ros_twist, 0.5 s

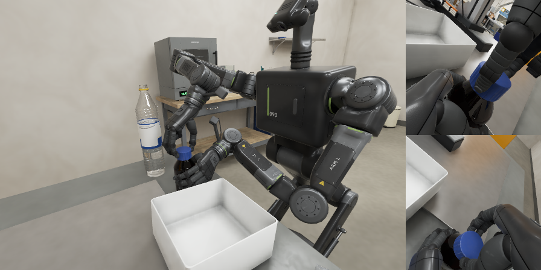R 469 -49 140, -1 0 -100, 100 7 -1, 38, tips 14 19 124, 24 73 125, 6 72 125, -10 40 61, -21 40 55. L 487 -58 61, 83 -42 -37, -46 -89 0, 47, tips 15 -14 123, 20 -75 125, 5 -78 125, -12 -82 121, -27 -84 109. Camera 679 447 384, -46 -82 -35, -86 51 -5

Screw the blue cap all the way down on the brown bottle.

right_twist: {linear: {x: 0.000, y: 0.002, z: -0.001}, angular: {x: 0.00, y: 0.00, z: -1.95}}
right_gripper: {position: 0.024}
right_thumb: {thumb_x: -0.004, thumb_y: -0.039, thumb_z: 0.018}
right_index: {index_x: 0.003, index_y: 0.019, index_z: 0.007}
right_middle: {middle_x: 0.001, middle_y: 0.018, middle_z: 0.008}
right_ring: {ring_x: 0.000, ring_y: 0.002, ring_z: -0.005}
right_little: {little_x: -0.001, little_y: 0.002, little_z: -0.005}
left_twist: {linear: {x: 0.000, y: 0.002, z: 0.000}, angular: {x: 0.00, y: 0.00, z: 0.00}}
left_gripper: {position: 0.032}
left_thumb: {thumb_x: 0.000, thumb_y: 0.000, thumb_z: 0.000}
left_index: {index_x: 0.000, index_y: 0.000, index_z: 0.000}
left_middle: {middle_x: 0.000, middle_y: 0.000, middle_z: 0.000}
left_ring: {ring_x: 0.000, ring_y: 0.000, ring_z: 0.000}
left_little: {little_x: 0.000, little_y: 0.000, little_z: 0.000}
